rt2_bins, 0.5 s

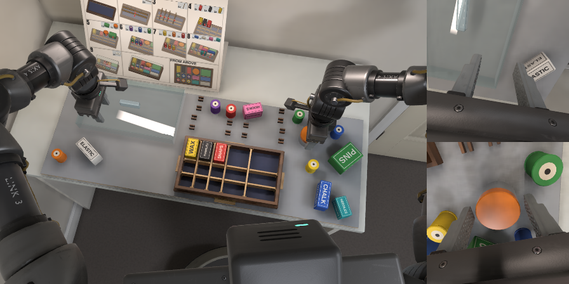R 507 -242 50, 0 0 -100, 97 -24 0, 68. L 593 338 132, 0 0 -100, -97 24 0, 44. Base. Camera 103 57 1113, 35 -2 -93, -8 -100 -1

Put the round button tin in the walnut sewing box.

0 129 128 128 128 128 128 121 128 128 128 128 128 128 153 128 128 128
